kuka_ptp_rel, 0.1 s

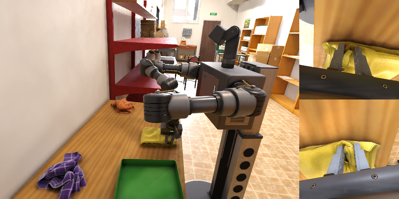R joints 94 12 -112 143 -69 -24 132, 319 -103 834, 9 16 -98, -99 9 -7, 22. L joints 91 13 -106 134 -65 -17 112, 330 50 837, -1 -25 -97, 100 -8 2, 22. Torso joints 684. Base. Camera 526 892 1414, -8 -93 -36, -100 7 4

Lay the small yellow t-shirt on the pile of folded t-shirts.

R: PTP_REL {A1 -0.25, A2 0.32, A3 0.42, A4 0.09, A5 0.59, A6 1.01, A7 -0.35}
L: PTP_REL {A1 0.00, A2 -0.12, A3 0.26, A4 0.10, A5 0.15, A6 1.38, A7 0.28}
